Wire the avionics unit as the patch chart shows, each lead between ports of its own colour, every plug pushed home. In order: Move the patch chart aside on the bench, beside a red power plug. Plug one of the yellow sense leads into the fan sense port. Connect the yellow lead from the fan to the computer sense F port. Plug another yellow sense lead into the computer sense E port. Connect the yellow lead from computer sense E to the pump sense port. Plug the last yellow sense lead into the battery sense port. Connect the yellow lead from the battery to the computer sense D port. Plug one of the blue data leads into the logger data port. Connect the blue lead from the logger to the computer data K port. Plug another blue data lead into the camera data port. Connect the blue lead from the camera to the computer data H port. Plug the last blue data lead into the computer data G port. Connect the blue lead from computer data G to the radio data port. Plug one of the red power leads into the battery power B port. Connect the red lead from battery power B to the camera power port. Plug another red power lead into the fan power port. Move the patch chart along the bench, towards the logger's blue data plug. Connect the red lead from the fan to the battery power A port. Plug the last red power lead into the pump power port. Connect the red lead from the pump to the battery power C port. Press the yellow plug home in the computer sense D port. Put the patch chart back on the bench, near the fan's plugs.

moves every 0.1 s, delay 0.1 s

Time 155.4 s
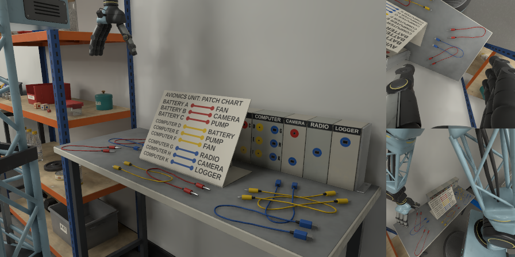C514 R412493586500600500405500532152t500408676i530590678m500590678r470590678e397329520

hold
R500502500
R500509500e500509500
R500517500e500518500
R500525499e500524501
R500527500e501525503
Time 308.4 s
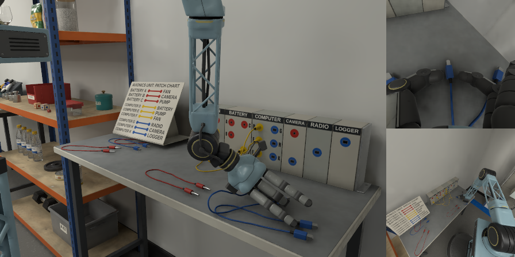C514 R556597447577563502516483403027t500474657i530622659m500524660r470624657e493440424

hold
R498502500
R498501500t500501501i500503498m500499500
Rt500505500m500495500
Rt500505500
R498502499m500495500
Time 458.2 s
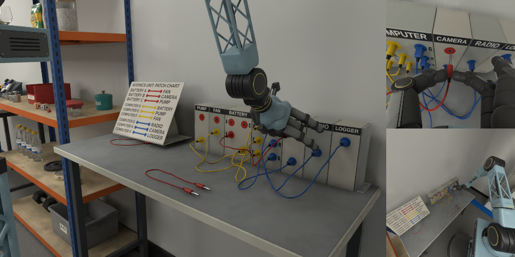C514 R570560486557564551572490432006t500483659i530595677m500512661r470595676e486411426

Rt500514492i500494502m500477484r500493503
Rt500510494m500482488r500495502
R501501501i500499500r500500501
R504504504i500503499r500503499
R505505506
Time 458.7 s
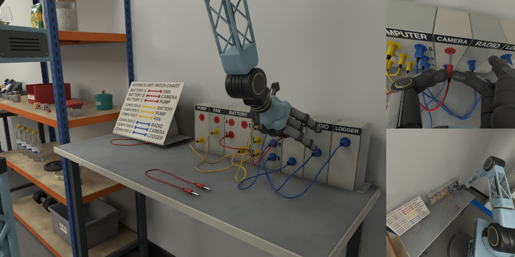C514 R570560487557564551572490432006t500483659i530590678m500512661r470591678e486411426

R504504505i500503499r500503498
R503501504
R502499503
R503499504
R504500504
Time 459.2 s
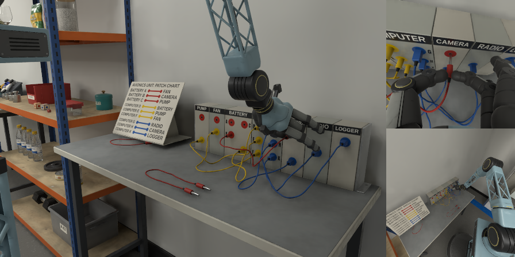C514 R572562489557564551572490432006t500483659i530593677m500512661r470594676e487413428

R503500503
hold
Ri500502499
hold
hold
R500500500505500495500
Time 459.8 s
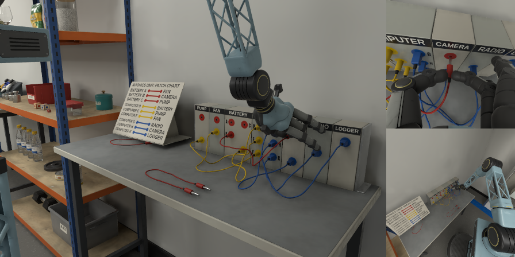C514 R573562490557564551573490432006t500483659i530594676m500512661r470594676e488414429

R500500500511499490500
R500501500514498488500t500512493m500480486r500501500e507529476
R501500501514498487500t500514492m500477484
R502499502514498487500t500516490m500475481
R503499504514498487500t500518489m500472479
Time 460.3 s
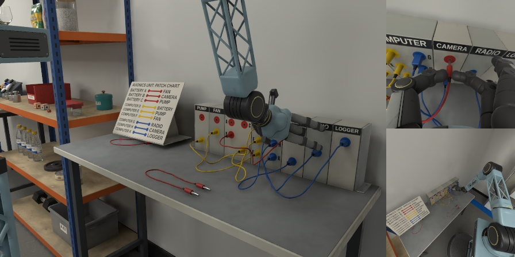C514 R574561490565543562572489432005t500483659i530595676m500512661r470595676e490423422

R504500505514498487500t500520487m500469476
R505500506514499487500t500522485m500467473
R506500507510499491500
R506499508e501516496
R509499511
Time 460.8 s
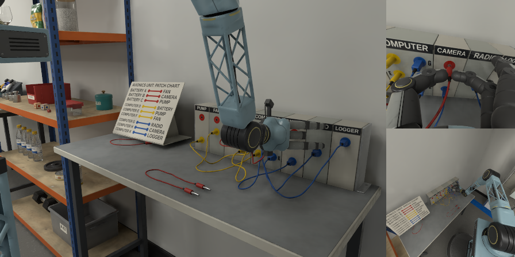C514 R575561492569518570572490431006t500483659i530595676m500512660r470595676e492441414

R510499512
R512499514t500522485m500467476
R510500512
R508499509
hold
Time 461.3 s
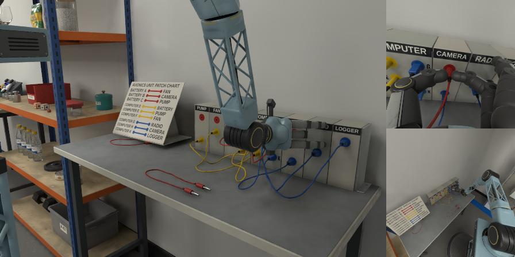C514 R577561494569517570572490431006t500483659i530595676m500512660r470595676e492443415

hold
R504500505
R501500501t500517489m500474483
R500500501t500506497m500490495
Rt500499500m500499500
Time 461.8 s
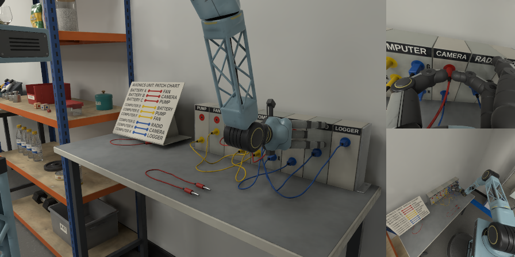C514 R577561494569517570572490431006t500483659i530595676m500512660r470595676e492443415

Rm500501500
R500500502t500498500
Rm500501500
Rt500496500m500503500
Rt500493500i500509496m500509500r500510495
Rt500494499i500513493m500509499r500519490
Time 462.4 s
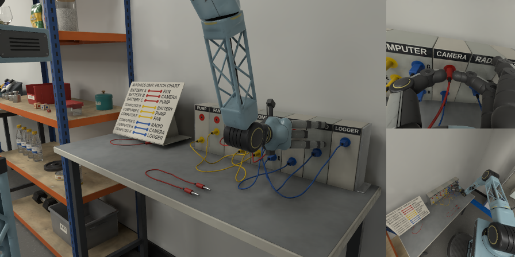C514 R577561494569517570572490431012t500479659i530596676m500514660r470595676e492443415

Rt500498499i500524485m500506500r500519488
Ri500517488m500502500r500514490
Rt500501500i500514490r500510492
R499499500499500501500i500507494r500512490
R496495497495501504500
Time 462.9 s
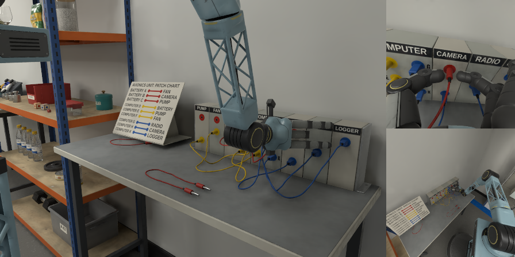C514 R577561494569517570572490431022t500476658i530621660m500521660r470617664e492443415

R493491493491501508500i500502498r500505496
R491487490489502510500r500502498
R490487490489502511500i500501499
R491487490489501511500
R491487490489501511500
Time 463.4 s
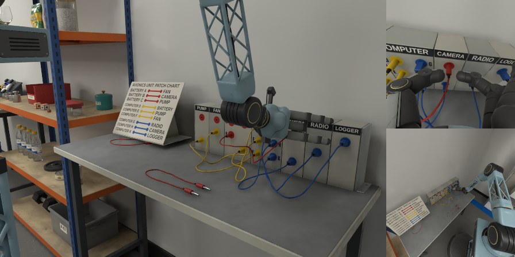C514 R573556490567538564572490431022t500476658i530624657m500521660r470624657e490426417

R491487490488502511500e488458511
R492488491488502510500
R495492495
R498496498497500503500
hold
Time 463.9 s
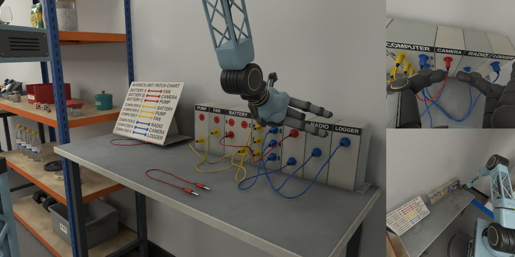C514 R569552486562556555572489431022t500476658i530624657m500521660r470624657e485408422

hold
R490496501499507500500t500499500m500501500e496488525
R481494501498514501500e491477544
R476496502496516504500e488473554
R478502499494514509500e487476550
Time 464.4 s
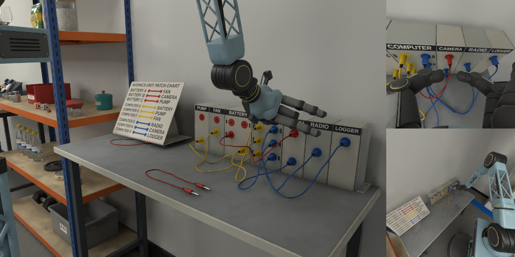C514 R565550486566559547563490423023t500476658i530625657m500522660r470624657e483403430

R482505498493512512500e485478549
R483506499493512514500e483480548
R483504501493511515500e481481550
R483505501493511515500e481486550
R482506499494512514500e481490550
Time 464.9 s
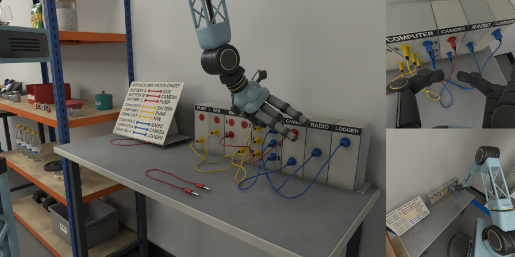C514 R555553485558577527549494413023t500476658i530625657m500522660r470624657e476392453

R479509499495514513500e482495550
R477508500496514508500e480499554
R478509500497513503500e478505560
R478509499498512501500e476510563
R480509499499512500500e474514564
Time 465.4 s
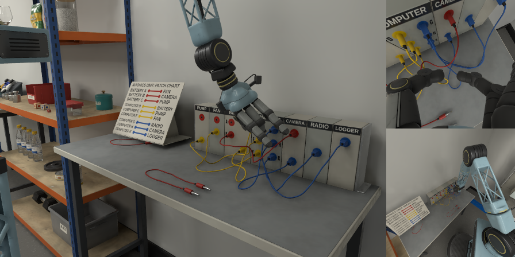C514 R544558484550586511529495404024t500475658i530625657m500522660r470624657e467390478

R480509499499511499500e471518564
R481508500498511498500e468522563
R481508500498511497500e465525563
R482508500498510496500e462529563
R481509500498510496500e460533560
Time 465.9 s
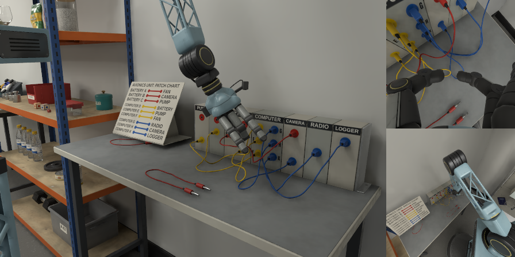C514 R534562483553585500510494401024t500475658i530625657m500522660r470624657e454399507

R482508500498510496500e457536557
R482508500498510496500e453541556
R481509499497510495500e449546554
R480510500497511495500e446549550
R479510500497511494500e443551545
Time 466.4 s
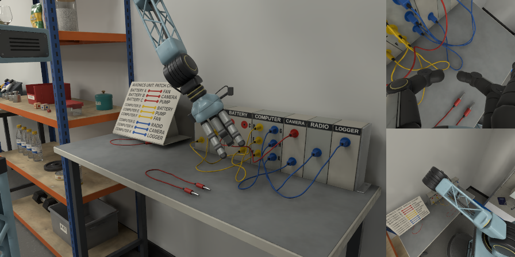C514 R525566483558581488492491401024t500475658i530625657m500522660r470624657e433416534

R477511499496512494500e437554542
R475512499496513493500e437554535
R472513500495515492500e437551528
R470515499494516492500e441546521
R469516499493516492500e449537515
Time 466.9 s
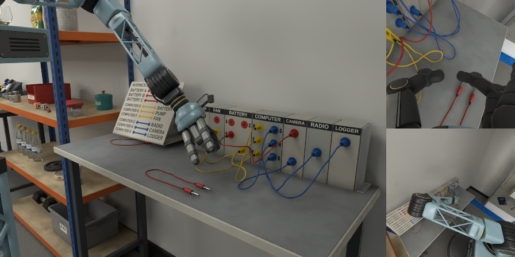C514 R512572482561573470468488406024t500475658i530625657m500522660r470624657e404441553

R468516499493517493500
R468517499494518495500
R469519499495518497500
R476522499497517499500
R483523499498516501500
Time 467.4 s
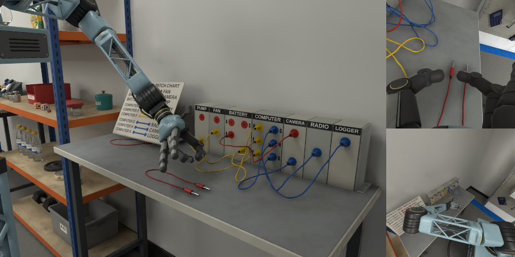C514 R496580481555563445440484422024t500475658i530625657m500522660r470624657e388453557

R492516500499511502500e536486493
R497507500e527487494
hold
hold
R510505491e516504496
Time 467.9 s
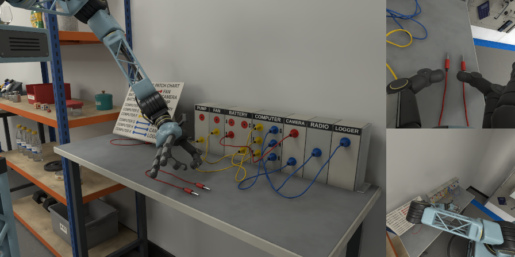C514 R493586481547563438431482430024t500475658i530625657m500522660r470624657e398450555

R519512481e528510493
R519520479e529517493
R513524488e523519493
R505524494e515518495
R502518499e511512496
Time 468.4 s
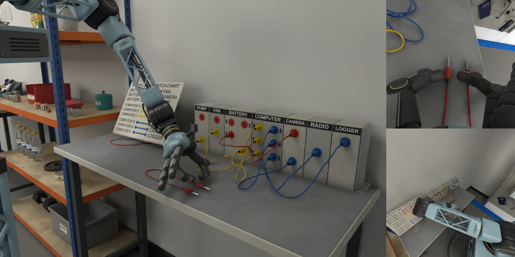C514 R499594474546563438431482430024t500475658i530625657m500522660r470624657e409455552

R500510499e505506498
Re502503499
Re503500499
R500503500
Rt500499501
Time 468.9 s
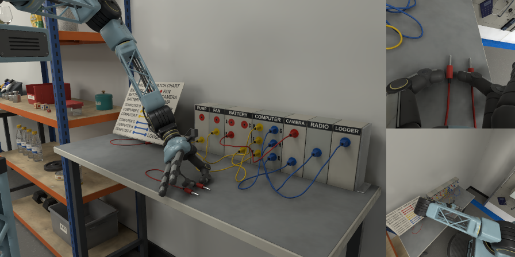C514 R500597474547564439431484430023t500476657i530625657m500522660r470624657e411458551

R500503500499499501500t500498501
R499502500
R498501501t500501501m500498500
Rt500505501m500495500
Rm500495500
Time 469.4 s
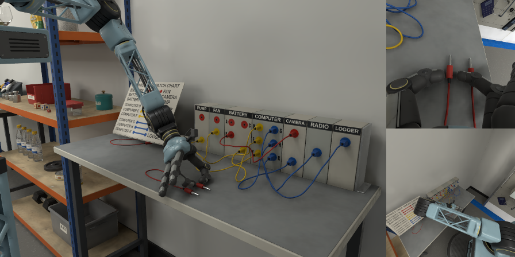C514 R500597474547564439431484429021t500477658i530625657m500521660r470624657e411458552

Rm500495500
Rt500504500m500495500
Rm500495500
Rt500504500m500495500
Rt500504500m500495500
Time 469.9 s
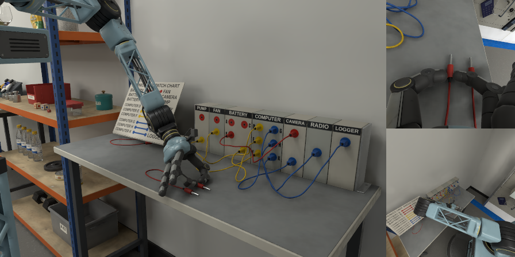C514 R500597474547564439431483429009t500482658i530625657m500514660r470624657e411458552

Rt500500499m500499499
R499501499499500500500t500507495i500497503m500488492r500497503
Rt500514490i500493506m500477483r500493506
Rt500520486i500493506m500469476r500493506
Ri500492506r500492506
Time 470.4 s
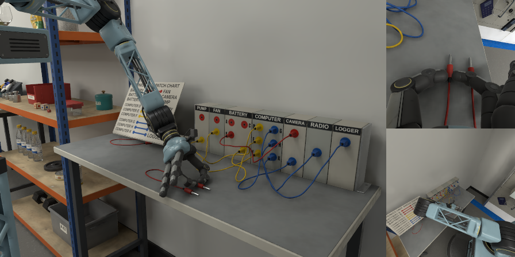C514 R499597474547563439431483430006t500483658i530620661m500512660r470620661e411458552

R500498500t500521486i500492506m500468476r500492506
R500495500i500492506r500492506
R499491501t500520487i500492505m500470478r500492505
R497488502t500517489i500492505m500474482r500492505
R496484504t500513492i500492505m500478486r500492505
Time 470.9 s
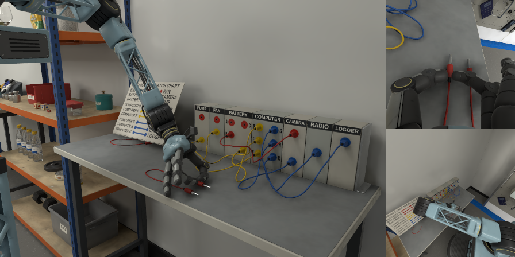C514 R499595474547563439431483429006t500483658i530608669m500512660r470608670e410456552

R495483505t500510494i500492505m500483490r500492505
R497488503i500491504
Ri500495502r500498501
R500500500i500496501
Ri500497501
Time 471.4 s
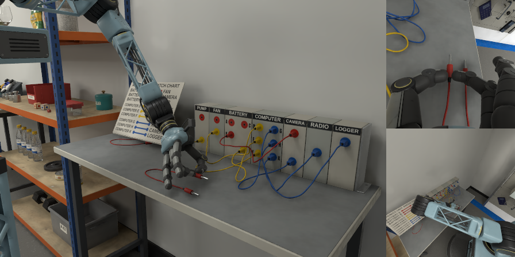C514 R498589476547563439431483429006t500483658i530597675m500512661r470599675e409450552

hold
hold
Re505498498
Re511492496
Re513492495
Re513490495
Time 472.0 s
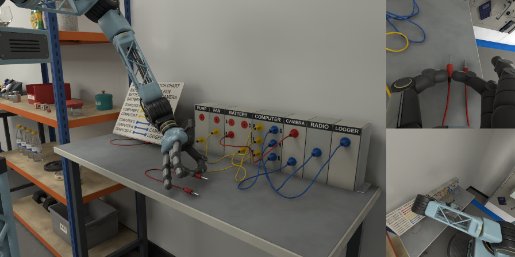C514 R497589476547563438431483430006t500483658i530594676m500512661r470600675e411449551

Re514492494
Re516489493
Re517491492
Re517488492
Re520489490
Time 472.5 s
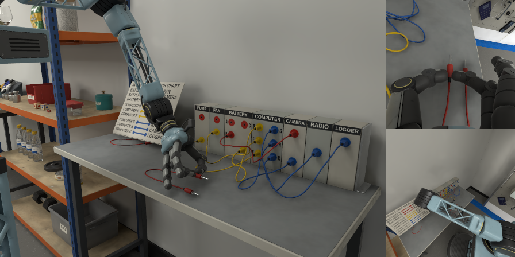C514 R497589476547563438431483430006t500483658i530594676m500512661r470600675e418444548

Re521488489
Re523489487
Re522489487
Re523489486
Re522490486
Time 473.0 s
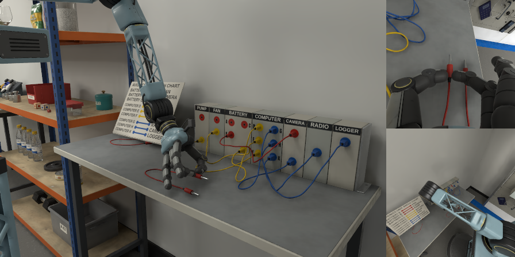C514 R497589476547563438431483430006t500483658i530594676m500512661r470600675e429438542

R501494500500498500500e516487488
R500482499501494500500
R499469501501488500500
R498459507501484499500m500483489
R498456515500482499500e460468512
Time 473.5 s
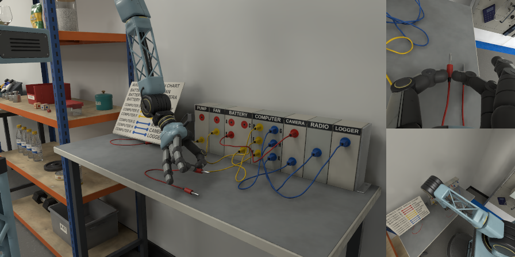C514 R498583476552564443438483424006t500483658i530594676m500512661r470600675e430430540

R499457523500482499500t500511494m500482489e475459500
R500459528500482499500t500513492m500479486
R500460531501481500500t500516490m500476483
R499461532501481500500t500518488m500474481
R500461531501481499500t500520486m500471478
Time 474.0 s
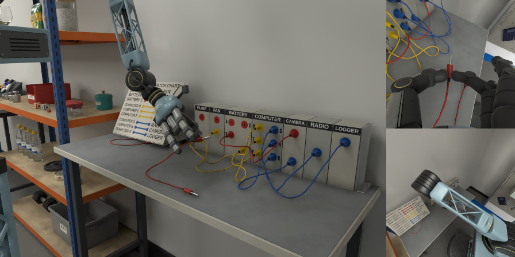C514 R498561488568564464466484407006t500482659i530594676m500511660r470600675e416409541

R501462532501482499500t500522484m500469475
R500463534501481499500
R500463534501481499500m500469476
R501464534501481500500
R502465536501481500500
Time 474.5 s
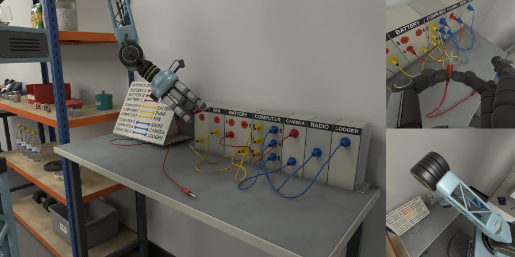C514 R498541506576564489498486401005t500482660i530594676m500511660r470600675e411388531

R503468538501481500500
R504475540501481500500
R507488542502481500500m500471478e510489485
R510506539502481500500e522504493
R511527530501481500500
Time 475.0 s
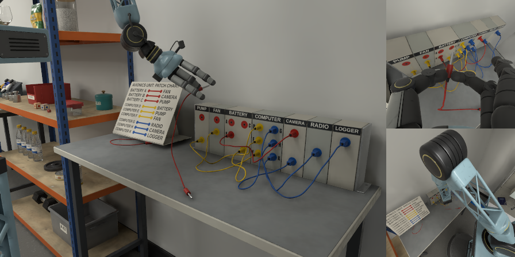C514 R500527527575564516531487406005t500482660i530594676m500510659r470600675e410373520

R511543518501481501500
R512550511502480501500
R512549509502481501500
R511545508501483501500e545543499
R510538508501485501500e536538499
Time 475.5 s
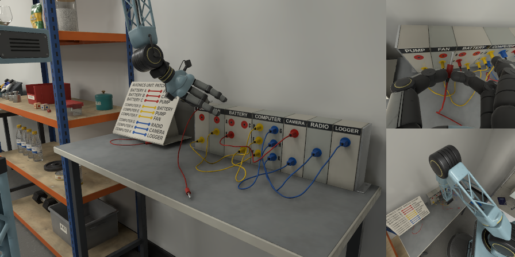C514 R505547538566564540560488421005t500482660i530594676m500510659r470600675e433390520

R510531508501489501500t500523482m500471479e528531498
R509522506501494500500
R505511503
Rm500472480r500499500
Rt500520485i500497501m500477485r500498501
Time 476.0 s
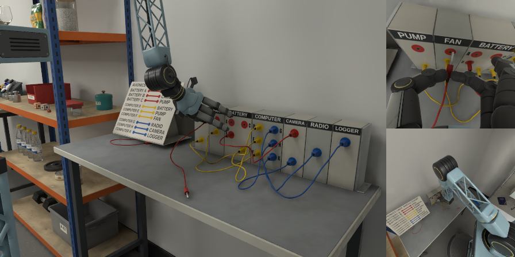C514 R509560542558564551572489432005t500482660i530594676m500510659r470600675e444404520

Rt500517487i500493503m500481489r500495502
Rt500513490i500494502m500487493r500495502
Ri500499501m500488494r500497501
Ri500503499m500487493r500498501
hold
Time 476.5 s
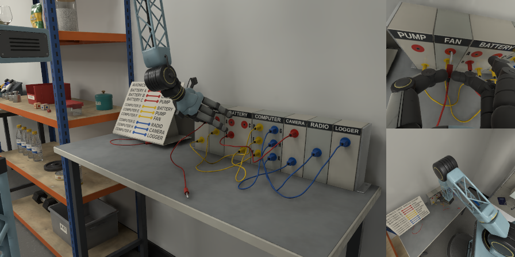C514 R509560542558564551572489431006t500482659i530589678m500511661r470595677e444404520

Rt500511493i500503499m500484491r500499500
R500501500498500502500
R502502502493501507500
R504502504489502511500i500502499m500482488r500501499
R504502505486502513500t500512493m500479485
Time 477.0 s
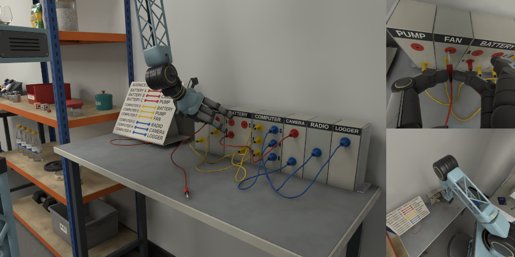C514 R509561542556568548572489431005t500484657i530593677m500513663r470593677e444402519

R504502504487501512500t500513492m500475482
R504501503492501507500t500515490m500472479r500501500
R503500503t500517489m500469476
R502499503499500501500t500516490i500499500m500472478r500499501
R503499503t500512493i500495502m500476483r500494502
